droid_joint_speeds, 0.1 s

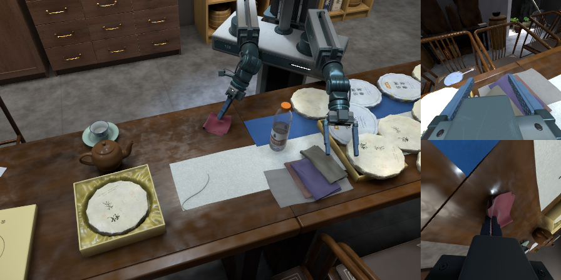R joints -26 22 22 -28 -73 -56, 561 -43 27, 47 -28 -84, 88 0 48, 3. L joints 24 3 18 0 -26 0, 630 433 123, 82 37 -44, 41 -91 0, 80. Torso joints 498. Camera 1500 399 982, -61 -32 -73, -46 89 0

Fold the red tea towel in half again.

[0.00, 0.000, 0.000, 0.00, 0.00, 0.00, 1.00, 0.00, 0.000, 0.000, 0.00, 0.00, 0.00, 0.00, 0.000]
